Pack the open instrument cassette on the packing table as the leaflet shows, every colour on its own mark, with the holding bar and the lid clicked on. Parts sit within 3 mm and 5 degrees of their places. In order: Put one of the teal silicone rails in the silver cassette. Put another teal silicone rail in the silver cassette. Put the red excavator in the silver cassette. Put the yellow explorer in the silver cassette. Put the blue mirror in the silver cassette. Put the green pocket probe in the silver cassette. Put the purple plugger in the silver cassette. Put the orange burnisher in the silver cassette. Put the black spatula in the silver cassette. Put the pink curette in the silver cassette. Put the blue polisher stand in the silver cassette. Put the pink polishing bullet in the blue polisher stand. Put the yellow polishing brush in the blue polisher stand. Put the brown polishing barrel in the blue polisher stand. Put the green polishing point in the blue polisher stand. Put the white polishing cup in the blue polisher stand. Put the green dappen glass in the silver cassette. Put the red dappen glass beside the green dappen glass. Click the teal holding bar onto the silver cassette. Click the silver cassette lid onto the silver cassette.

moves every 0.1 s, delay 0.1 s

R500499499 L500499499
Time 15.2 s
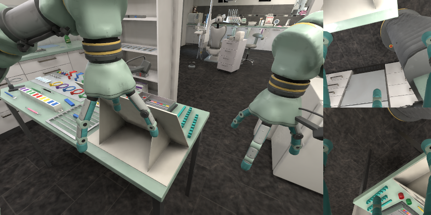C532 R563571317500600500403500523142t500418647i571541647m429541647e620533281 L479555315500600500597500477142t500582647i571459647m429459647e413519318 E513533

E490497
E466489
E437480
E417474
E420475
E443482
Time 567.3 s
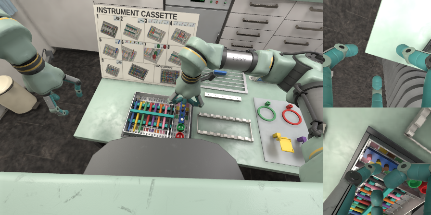C559 R522625331501600502486502401009t500500647i517510608m483509608e591570315 L420602318500600499576500565069t500543647i537479647m463479647e363539277 E502559

R499502490
R500503494
R501503497
hold
hold
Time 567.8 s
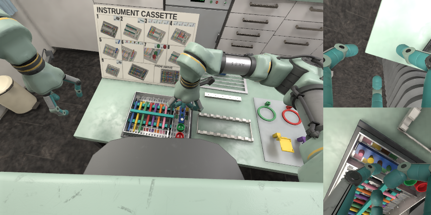C559 R522626328501600502486502401009t500500647i517510608m483509608e591572315 L420602318500600499576500565069t500543647i537479647m463479647e363539277 E502559

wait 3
R501499498
R501500497
hold
R501501497
R501501498
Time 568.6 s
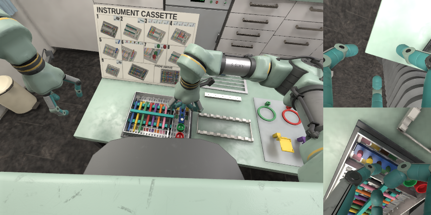C559 R522627327501600502486502401009t500500647i517510608m483509608e591572315 L420602318500600499576500565069t500543647i537479647m463479647e363539277 E502559

hold
R501501499
hold
hold
R501500499
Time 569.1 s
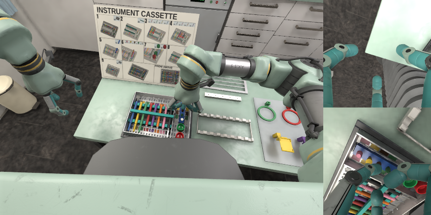C559 R522627327501600502486502401010t500500646i517510608m483509608e591573315 L420602318500600499576500565069t500543647i537479647m463479647e363539277 E502559

hold
hold
Rt500499501
R501500498
Rt500498501
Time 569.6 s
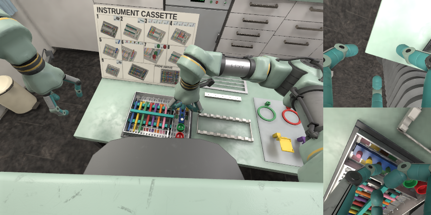C559 R522628327501600502486502401010t500501646i517510608m483509608e591573315 L420602318500600499576500565069t500543647i537479647m463479647e363539277 E502559

R500501497
hold
R500500497
Rt500497502
hold
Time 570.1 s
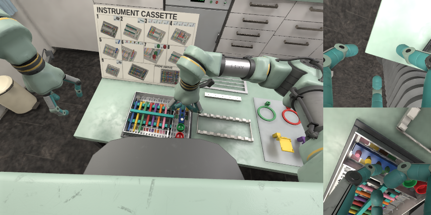C559 R522628327501600502486502401010t500501646i517510608m483509608e591573315 L420602318500600499576500565069t500543647i537479647m463479647e363539277 E502559

R501500498t500497502
hold
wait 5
R501501498
R501501497t500497502
hold
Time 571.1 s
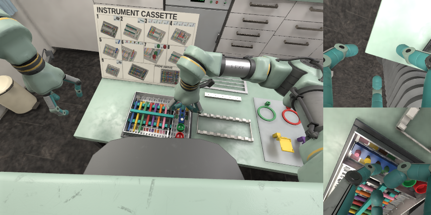C559 R522627326501600502486502401009t500500647i517510608m483509608e591573315 L420602318500600499576500565069t500543647i537479647m463479647e363539277 E502559

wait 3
Rt500498501
hold
R501501498
hold
hold
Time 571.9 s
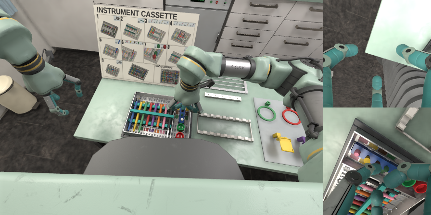C559 R522627326501600502486502401009t500500647i517510608m483509608e591573315 L420602318500600499576500565069t500543647i537479647m463479647e363539277 E502559

hold
hold
R501498498
R501496498
R500494496t500499501
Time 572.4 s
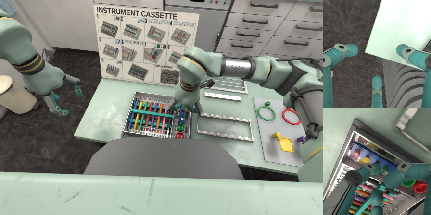C559 R522627326501600502486502401010t500499647i517510608m483509608e591573315 L420602318500600499576500565069t500543647i537479647m463479647e363539277 E502559

R500493493
R499494489t500502499
R499496485
R498498483
R498499482
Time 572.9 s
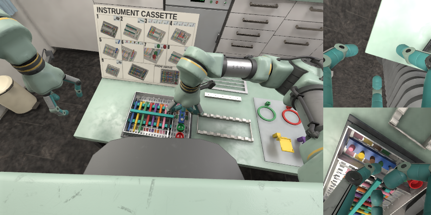C559 R521625323501600502486502401010t500500647i517510608m483509608e591572315 L420602318500600499576500565069t500543647i537479647m463479647e363539277 E502559

R498499482
R499499482
R499500483
R499501487
R500503492
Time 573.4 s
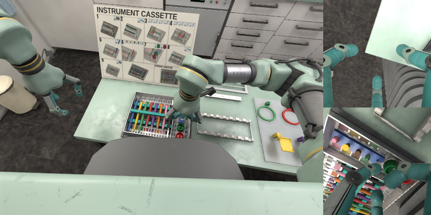C559 R520626315501600502486502401009t500500647i517510608m483509608e590574315 L420602318500600499576500565069t500543647i537479647m463479647e363539277 E502559

R501504497
R501504499
hold
hold
hold
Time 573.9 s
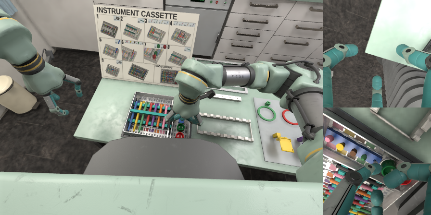C559 R520627314501600502486502401009t500500647i517510608m483509608e589575315 L420602318500600499576500565069t500543647i537479647m463479647e363539277 E502559

hold
R501499498
hold
hold
R500500499
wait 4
R501499499
R501499500
hold
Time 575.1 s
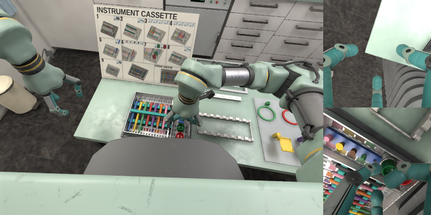C559 R520627314501600502486502401009t500500647i517510608m483509608e589575315 L420602318500600499576500565069t500543647i537479647m463479647e363539277 E502559

hold
R502499501t500499500
hold
R502498501
R501498500
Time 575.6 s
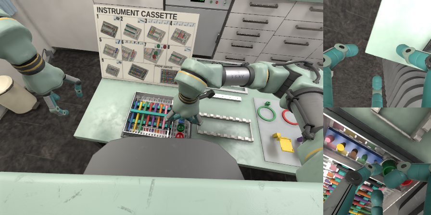C559 R520627315501600502486502401009t500500646i517510608m483509608e589575315 L420602318500600499576500565069t500543647i537479647m463479647e363539277 E502559

hold
hold
hold
R501499500
hold
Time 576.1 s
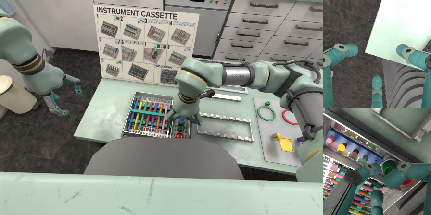C559 R520627315501600502486502401009t500500647i517510608m483509608e589575315 L420602318500600499576500565069t500543647i537479647m463479647e363539277 E502559

hold
hold
R501491499
R502483500
R510476502
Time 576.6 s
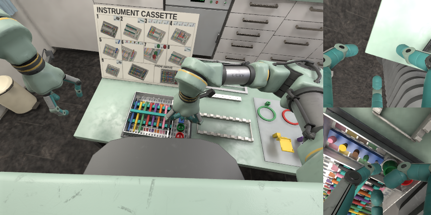C559 R520627315501600502486502401009t500500647i517510608m483509608e589574315 L420602318500600499576500565069t500543647i537479647m463479647e363539277 E502559

R521474505
R536477510499501500500
R547482514
R553485515499502500500
R554486515
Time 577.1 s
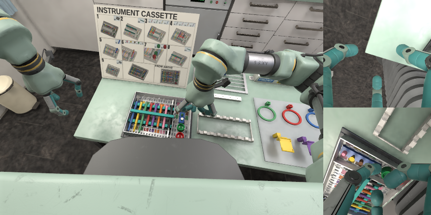C559 R530618319501600502486502401009t500500647i517510608m483509608e599567312 L420602318500600499576500565069t500543647i537479647m463479647e364539277 E502559

R553486515499502500500
R551486518
R544488527
R535490538500501500500
R527491549
